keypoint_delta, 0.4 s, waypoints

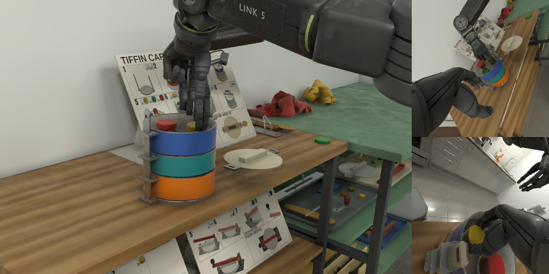R -5 262 944, -1 100 -3, 15 -3 -99, 38, tips 10 8 104, 19 58 106, 5 59 106, -9 36 47, -18 35 43. L -15 159 727, 0 100 0, 29 0 -96, 46, tips 13 -10 105, 20 -69 105, 6 -69 105, -8 -34 56, -18 -33 50. Base. Camera 414, 1 29 96, 100 -3 0

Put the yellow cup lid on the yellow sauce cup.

R499503500500501506502501495t501497500i499502500m500503500r500499500l500500500 L499501500t500500500i500500500l500500500 B500500500
